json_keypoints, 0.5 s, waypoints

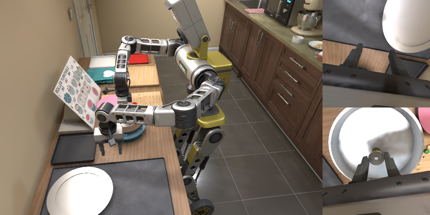R 430 13 130, 0 0 -100, -14 -99 0, 35. L 522 302 164, 1 0 -100, 99 -15 1, 60. Base. Camera 506 1025 921, -21 -77 -60, -96 26 0
{"right": {"points": [429.5, 12.8, 250.2, 433.5, 39.9, 130.2, 425.5, -14.7, 130.3]}, "left": {"points": [520.5, 301.8, 283.9, 561.4, 296.2, 164.5, 482.6, 307.8, 163.5]}, "base": [0.0, 0.0, 0.000]}

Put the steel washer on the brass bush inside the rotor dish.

{"right": {"points": [429.4, 13.1, 243.9, 433.1, 38.2, 123.9, 425.6, -12.7, 124.0]}, "left": {"points": [520.5, 301.6, 283.9, 561.4, 295.9, 164.4, 482.7, 307.5, 163.4]}, "base": [0.1, 0.1, 0.000]}
